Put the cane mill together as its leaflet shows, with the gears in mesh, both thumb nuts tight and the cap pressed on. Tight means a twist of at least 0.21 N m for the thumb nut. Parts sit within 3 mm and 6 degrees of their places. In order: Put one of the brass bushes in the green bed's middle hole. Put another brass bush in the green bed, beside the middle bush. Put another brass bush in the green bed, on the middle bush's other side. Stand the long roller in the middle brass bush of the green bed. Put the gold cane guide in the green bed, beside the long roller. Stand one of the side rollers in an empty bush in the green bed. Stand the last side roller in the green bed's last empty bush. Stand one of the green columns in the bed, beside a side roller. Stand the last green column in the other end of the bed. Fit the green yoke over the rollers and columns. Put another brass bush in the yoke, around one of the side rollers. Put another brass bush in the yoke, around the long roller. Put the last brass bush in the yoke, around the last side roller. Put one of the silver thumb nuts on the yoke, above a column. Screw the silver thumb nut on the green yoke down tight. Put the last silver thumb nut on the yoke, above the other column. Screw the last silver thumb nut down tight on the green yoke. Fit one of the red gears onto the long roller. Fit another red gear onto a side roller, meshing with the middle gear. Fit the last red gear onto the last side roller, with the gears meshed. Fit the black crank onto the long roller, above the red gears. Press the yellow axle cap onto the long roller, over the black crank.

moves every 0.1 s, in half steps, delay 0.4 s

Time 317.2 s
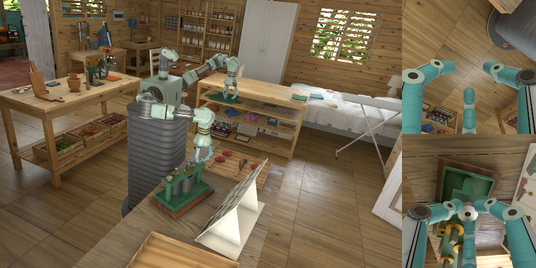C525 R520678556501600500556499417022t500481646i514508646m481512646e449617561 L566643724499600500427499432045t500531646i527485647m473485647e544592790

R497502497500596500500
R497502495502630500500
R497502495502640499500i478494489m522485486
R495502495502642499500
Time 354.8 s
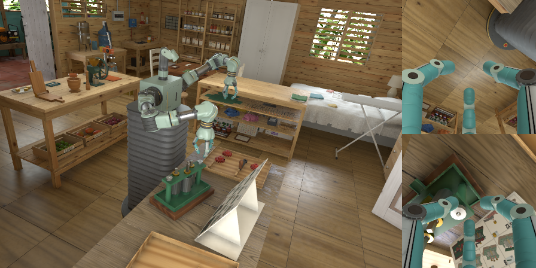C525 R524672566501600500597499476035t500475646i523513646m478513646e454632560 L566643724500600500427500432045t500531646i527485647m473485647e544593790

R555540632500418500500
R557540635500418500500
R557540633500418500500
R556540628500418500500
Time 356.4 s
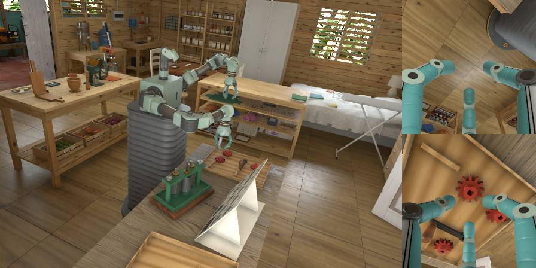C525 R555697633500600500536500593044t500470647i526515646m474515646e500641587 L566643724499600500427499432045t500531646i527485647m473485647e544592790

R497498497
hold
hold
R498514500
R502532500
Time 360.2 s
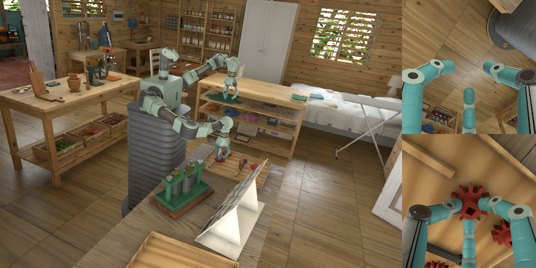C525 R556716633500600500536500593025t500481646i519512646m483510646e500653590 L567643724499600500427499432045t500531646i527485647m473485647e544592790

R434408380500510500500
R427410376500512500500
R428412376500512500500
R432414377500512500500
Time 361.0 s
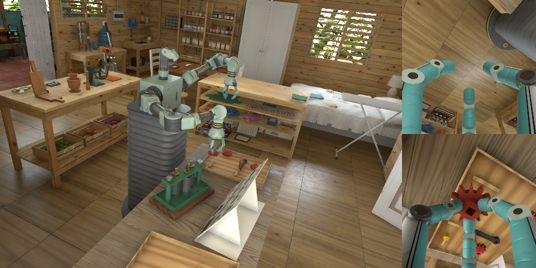C525 R540688602501600500545500589024t500482646i519512646m484510645e480636570 L566643724499600500427499432045t500531646i527485647m473485647e544592791

R429422372500512500500m518490490
R428424370498512501500
R429428366498512501500
R429430366498512501500
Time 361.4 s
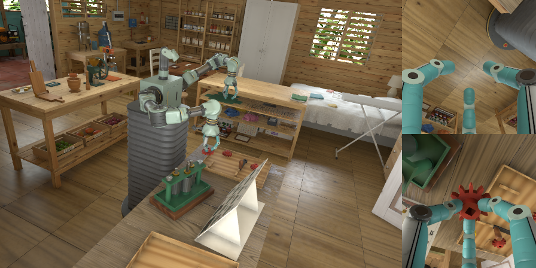C525 R529674580501600500552499586024t500482646i519512646m484510645e463627563 L566643724499600500427499432045t500531646i527485647m473485647e544592791

R433438367500514500500
R435450374500512500500
R448476397498510500500
R464508434498506501500
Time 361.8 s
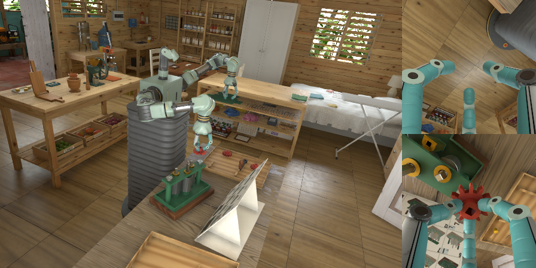C525 R516661556501600500558500582024t500482646i519512646m484510646e449619560 L566643723499600500427500432045t500531646i527485647m473485647e544592790

R483524469
R494518490498502501500
hold
hold
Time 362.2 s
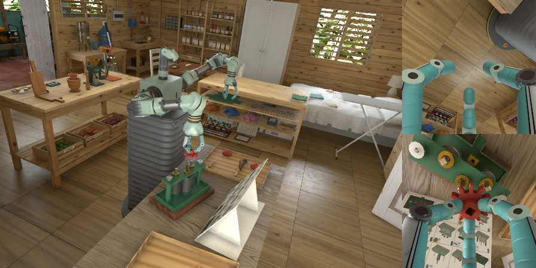C525 R506654534501600501563499577024t500482646i519512646m484510646e442614560 L566643723500600500427500432045t500531646i527485647m473485647e544592790

hold
hold
hold
hold
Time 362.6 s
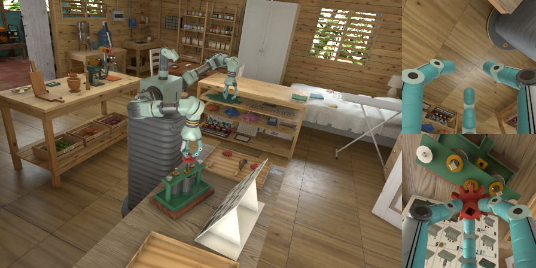C525 R505658531501600500564500577024t500482646i519512646m484510646e441616559 L566643723499600500427500432045t500531646i527485647m473485647e544592790

R501496506
hold
hold
R499494506m518491491
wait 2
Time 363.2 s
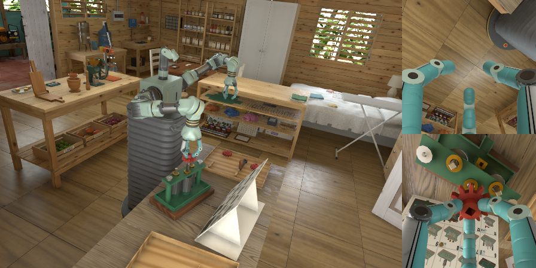C525 R505658532501600500564500577024t500482646i519512646m484510646e441616559 L566643723500600500427500432045t500531646i527485647m473485647e544592790

R497502503500488500500
R497510505500478500500
R495518505500478500500
R497520505
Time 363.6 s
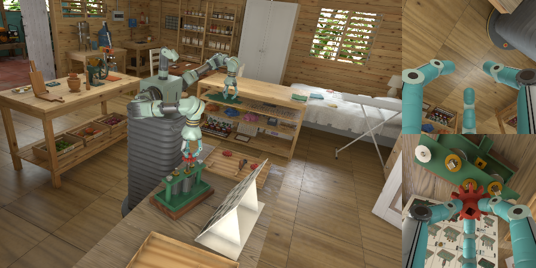C525 R505658532501600500564500577024t500482646i519512646m484510646e441616559 L566643723499600500427500432045t500531646i527485647m473485647e544592790

R497518503500496502500
R500514502499500504500
R501514502
R501514502
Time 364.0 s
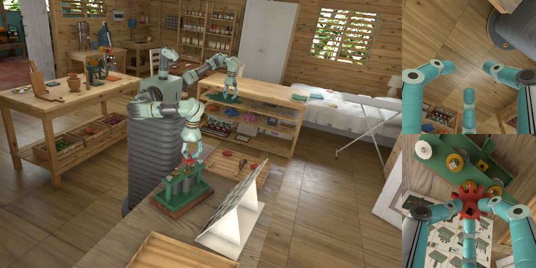C525 R505660532500600500556500583024t500482646i519512646m484510646e441617559 L566643723499600500427500432045t500531646i527485647m473485647e544592790

R499514504
R497512503
hold
R499502504
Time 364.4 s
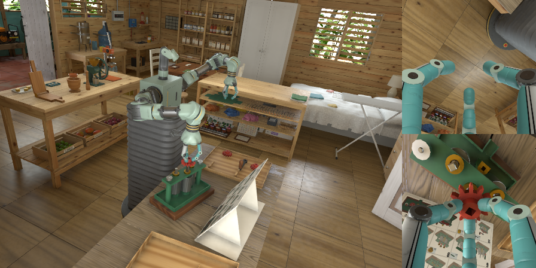C525 R505664532499600499555501583024t500482646i519512646m484510646e441619559 L566643723499600500427500432045t500531646i527485647m473485647e544592790

hold
hold
hold
R499504504500504500500 L499508487500496500500
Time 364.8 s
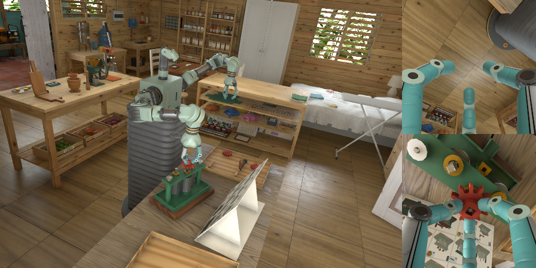C525 R505667532499600499555501583024t500482646i519512646m484510646e441621558 L566643723500600500427500432045t500531646i527485647m473485647e544592790

R499516504500510500500 L500522467500490500500
R499526504500514500500 L503544437500482500500
R499528504500514500500 L504562415500476500500
R499522504 L504576394500472500500
R499518506t499512495i484490492m513493494 L502584385498470500500
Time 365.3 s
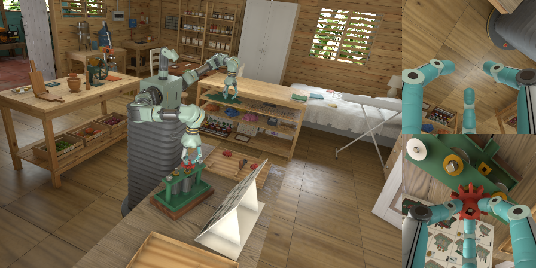C525 R505667532499600499556501583024t500482646i519512646m484510646e441621558 L566643723500600500427500431045t500531646i527485647m473485647e544592790

R499508506t500504498i494497498m505497498 L501586381498468500500
R499502506t500499500i501500500m499500500 L499588381498468500500
Rt500498500i502501500m498501500 L502590379498466500500
Rt500498500i502502500m497502500 L504592380498466500500
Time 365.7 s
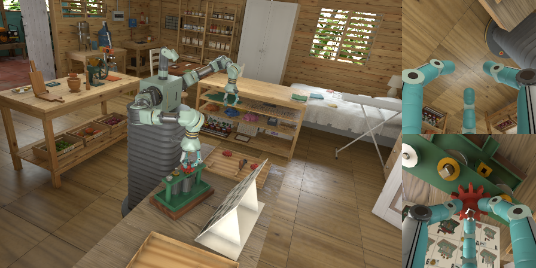C525 R505673532498600500562501578024t500482646i519512646m484510646e440624558 L567654709499600501437500422046t500531646i527485647m473485647e552595778

Rt500497500i503502500m497503500 L505592382499466498500
R497494503t500495499m496503500 L505590384499468498500
R498478501i501500500m496502500 L503586390499470498500
R499458504t500497500 L503580402498474500500i499500500m501500500
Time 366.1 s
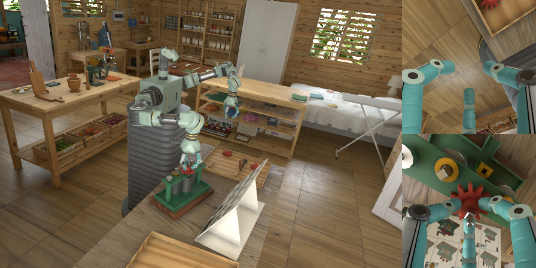C525 R505675532499600499562501578029t500478647i521512646m482511646e440625558 L568672684499600501456500410046t500531646i527485647m473485647e562605751

R501434523 L502568433498482500500t500496499i495503498m505503498
R503422550500496500500 L502554464t500500501i499500500m501500500
R507424594500492500500 L500532490499496498500t500500501
R510434630500488500500t500498500i502501500m498501500 Lt500501500
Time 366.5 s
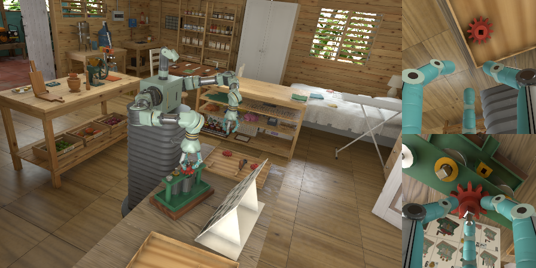C525 R505674532498600500562501578036t500474646i523514646m479514646e440624558 L568687665499600501473500404046t500531646i527485647m473485647e564614734

R512446651500488498500
R510452657500488498500
R509452654502488499500
R509450654502486500500
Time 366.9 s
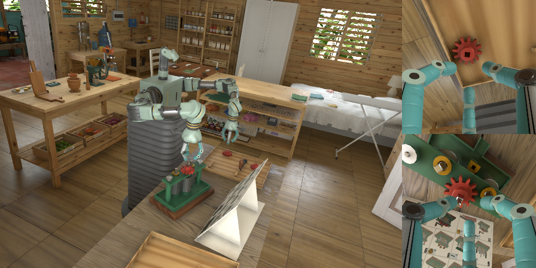C525 R506662539499600500561501579038t500473647i523513646m477514646e440619559 L569698655499600500481500402042t500530647i525485646m475485646e564622724

R510452650502486500500
R509456644502488499500t500498500i502501500m498501500
R505466616502492499500
R503474585502494499500
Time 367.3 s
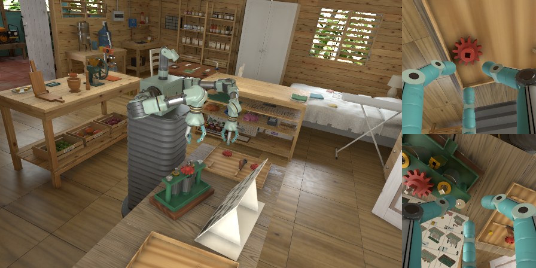C525 R508653566500600499554501584042t500471647i525514646m475515646e441615560 L569698655499600500481500402043t500530646i525485646m474485647e564622724

R502484546502496500500m499500500
R499492520
hold
hold
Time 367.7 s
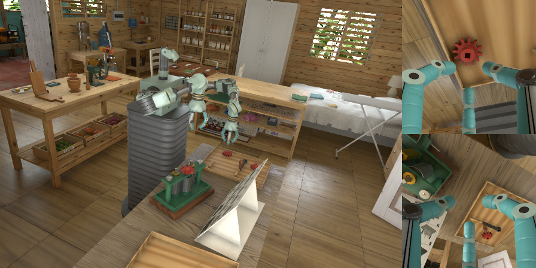C525 R509645591501600499548501588045t500469647i526515647m474516646e450611562 L569698655499600500481500402043t500530646i525485646m474485647e564622724

hold
hold
hold
L501496506
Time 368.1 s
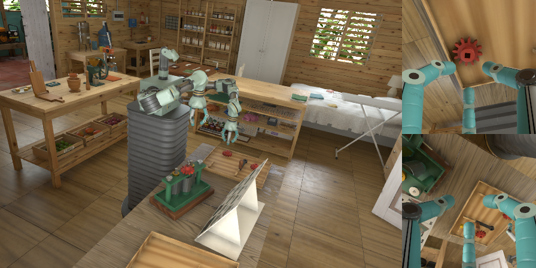C525 R510644596501600500547500589046t500469647i527515647m473516646e453610563 L569698655499600500481500402043t500530646i525485646m474485647e564622724

hold
L501496506
hold
L499498504
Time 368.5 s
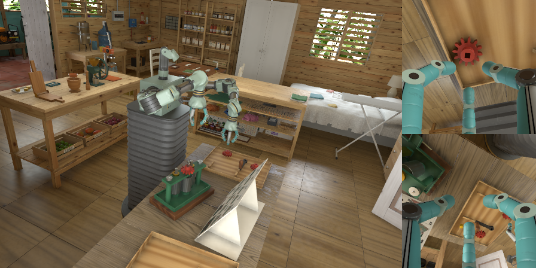C525 R510644596501600500546500589046t500469647i527515647m473516646e453610563 L569698655499600500481500402043t500530646i525485646m474485647e564622724

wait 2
L500522502
L502548500
L502574499
L502582499
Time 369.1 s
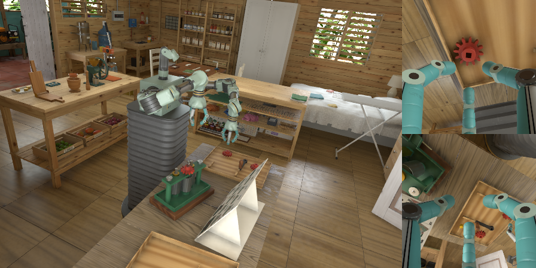C525 R510644596501600500546500589046t500469647i527515647m473516646e453610563 L569698656499600500481500402043t500530646i525485646m474485647e564622724

L500570498
L498550500
L498524501
hold
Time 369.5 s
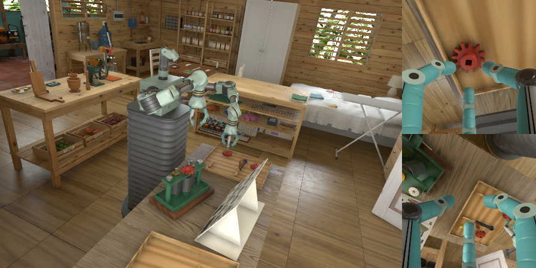C525 R510644596501600500546500589046t500469647i527515647m473516646e453610563 L570707655499600500481500402043t500530646i525485646m474485647e564627723

L499500504
hold
hold
L501496506
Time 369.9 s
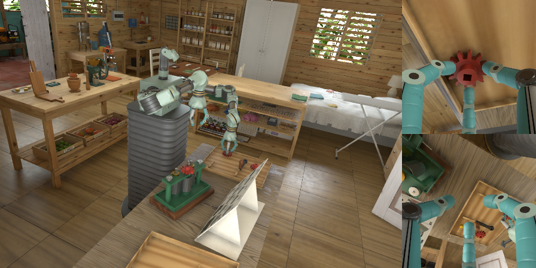C525 R510644596501600500546500589046t500469647i527515647m473516646e453610563 L570716654499600500481500402043t500530646i525485646m474485647e564634721

L503496507t500497500i497502500m503502500
L503496507t500496500i496503500m504503500
Lt500496500m504503500
L499498504t500496500i496502500m504503500
Lt500496500i496502500m504502500
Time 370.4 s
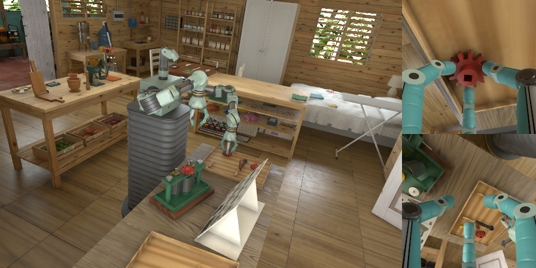C525 R510644596501600500546500589046t500469647i527515647m473516646e453610563 L570716655499600500481500402043t500530646i525485646m474485647e564634722

Lt500496500i496502500m504502500
Lt500496500i496502500m505502500
Lt500501500i496502500m500500499
Li496503500m500500499
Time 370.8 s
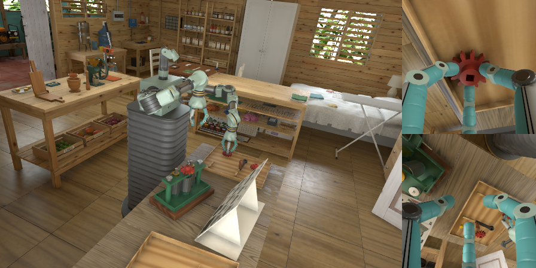C525 R510644596501600500546500589046t500469647i527515647m473516646e453610563 L570716655499600500481500402032t500524646i521488646m479488647e564634722

Lt500495498i496503498m507504497
L499494504t500490496i490506494m513508494
L498480501t500491497i491505495m512506495
L497462503498498500500t500490497i489506495m513507495
L491438512498486500500t500489496i487507494m514508494
L481422526500468500500t500488495i485508492m516510492
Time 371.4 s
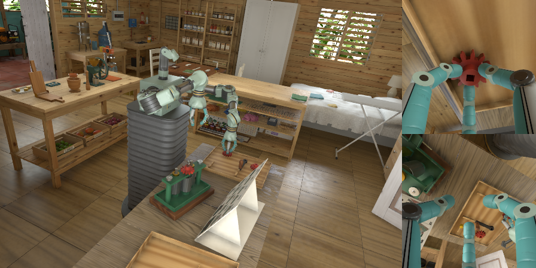C525 R510644596501600500546500589046t500469647i527515647m473516646e453610563 L571716655500600500481500402027t500523646i517491647m480489647e564634722

L469406546500438500500t500486494i483509490m518511490
L458396564500414500500t500485493i481510489m520512489
L453388575500400500500t500484492i481511488m521512488
L453386577500396502500
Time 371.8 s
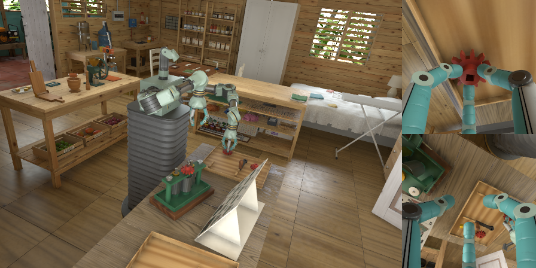C525 R510644596500600500546500589046t500469647i527515647m473516646e453610563 L570711656500600500483500401025t500521646i516491646m482489647e564631724

L459394570501402502500
L463408563501414502500
L470430548501434502500
L478450534502454500500
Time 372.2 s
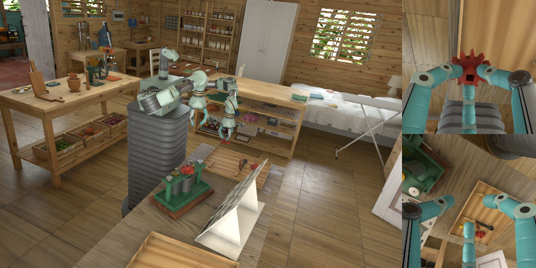C525 R510644596501600500546500589046t500469647i527515647m473516646e453610563 L564694665500600499529499404024t500521646i516491646m482490647e565620735

L488472518500474500500
hold
hold
hold
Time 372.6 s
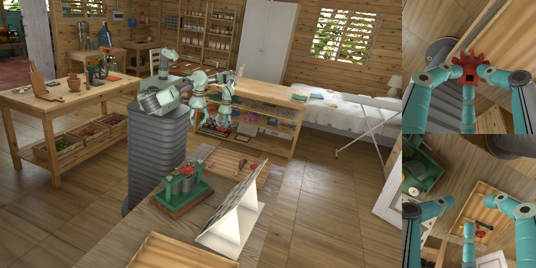C525 R510644596501600500546500589046t500469647i527515647m473516646e453610563 L557676677500600499577500436024t500521646i516491646m482489647e564611748

hold
L497496503
hold
L495496503i481510489m521513487
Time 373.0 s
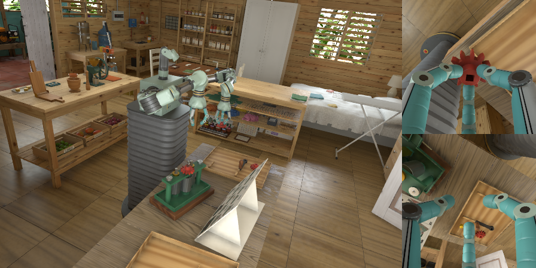C525 R510644596501600500546500589046t500469647i527515647m473516646e453610563 L556674679500600499582500443024t500521646i516491646m482489647e564610749

hold
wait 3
B501496493
B504488482
B507478468
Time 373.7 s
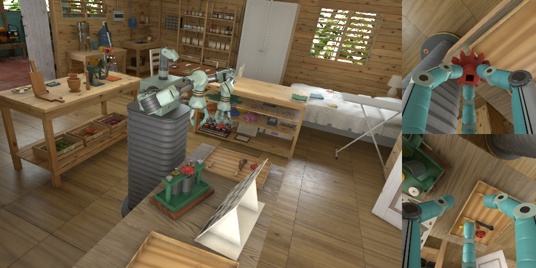C525 R510644596501600500546500589046t500469647i527515647m473516646e453610563 L556674679500600499582500442024t500521646i516491646m482489646e564610749

L496496489502500500500 B509470455
B510462443
B511456433
B512451427
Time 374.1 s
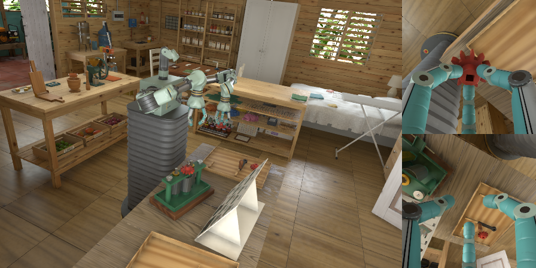C525 R506643593500600499549501587046t500469647i527515647m473516646e450610561 L555674674500600499580499440024t500521646i516491646m482489646e565610744

B513448423
B513447421
B513448421
B512450424
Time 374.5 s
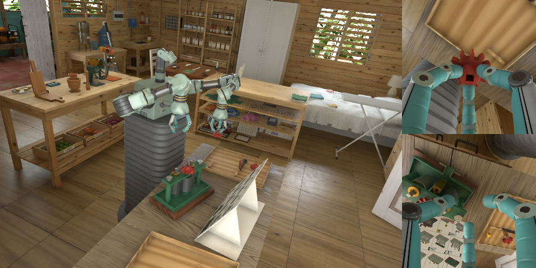C525 R484644566500600500563500577046t500469647i527515647m473516646e425610547 L545675637499600500568501427024t500521646i516491646m482489646e567610709

B512453430
B511459439
Li482510490m522512487 B509466449
B507475461
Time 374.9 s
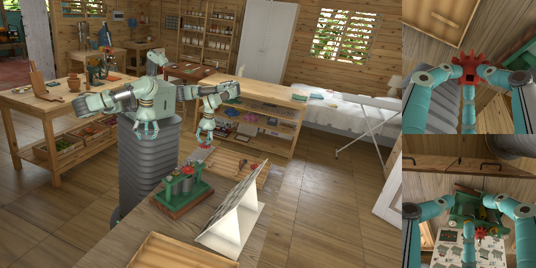C525 R447644539500600500579500561046t500469647i527515647m473516646e386610534 L523674595499600500551500414024t500521646i516490646m482489646e561610661

B505484475
B503493489
L506498508
hold
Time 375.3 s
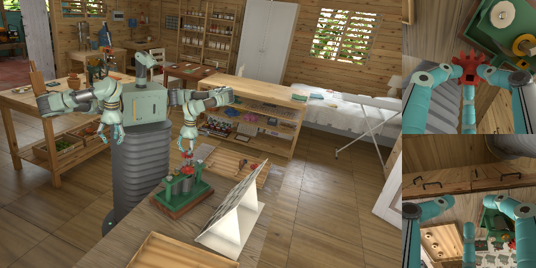C525 R416644524501600500588499547046t500469647i527515647m473516646e354610529 L500674566500600500535500406024t500521646i516490646m483489646e548610624

hold
hold
hold
hold
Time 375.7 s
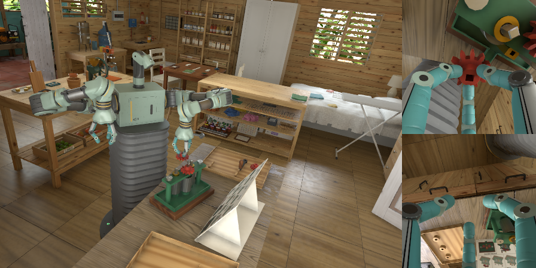C525 R411643523500600499590500545046t500469647i527515647m473516646e346610529 L497674563499600500532500405024t500521646i516490646m483489646e545610615

hold
hold
hold
L507480497500490500500
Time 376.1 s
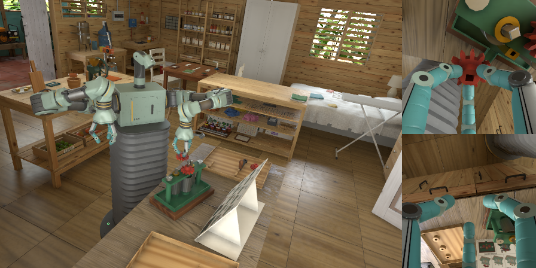C525 R411644523500600500590500544046t500469647i527515647m473516646e345610529 L496674562499600500532500405024t500521646i516490646m483489646e544610614

L513462487500478500500
L526438469500456500500
L540428454500436500500
L552440438500416500500
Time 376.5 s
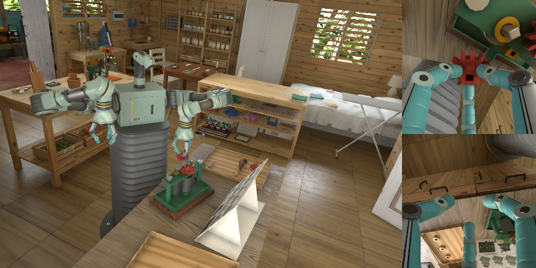C525 R411644523500600500590500544046t500469647i527515647m473516646e345610529 L497674562499600500533500405024t500521646i516490646m483489646e544610614

L555464433500410500500
L543500448500430500500
L526522469500458498500
L508524492
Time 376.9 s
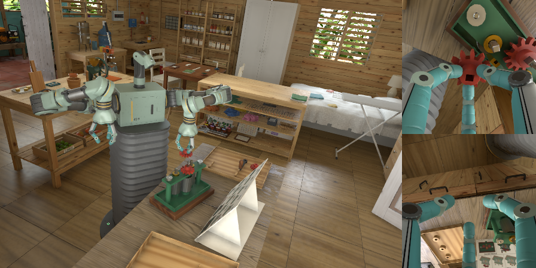C525 R411644523500600500590500544046t500469647i527515647m473516646e345610529 L502664556499600500559501419024t500521646i516490646m483489646e543606614

L502510500
L499498504498500500500
hold
hold
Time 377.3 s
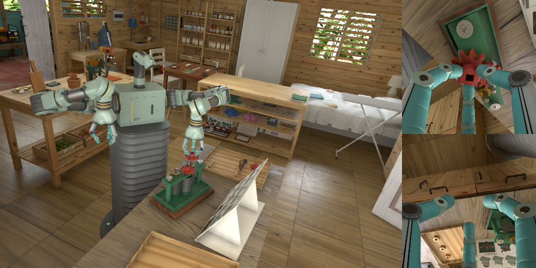C525 R411644522500600500590500544046t500469647i527515647m473516646e345610529 L509665547499600501586501448024t500521646i516490646m483489646e540606611

hold
hold
hold
L500496502t501484493m522514486
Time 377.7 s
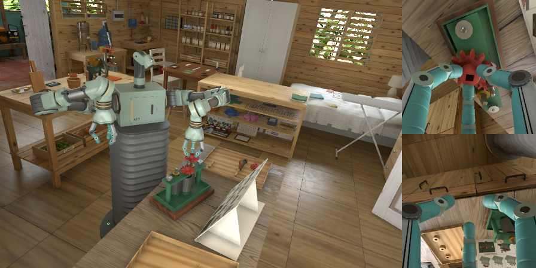C525 R411644523500600499590500544046t500469647i527515647m473516646e345610529 L509666547500600500586500449024t500521646i516490646m483489646e540607610

Lt501484493
Lt501484493
Lt501484492
Lt501484492
Lt501484492
L499498504500504500500t501484493m521513487
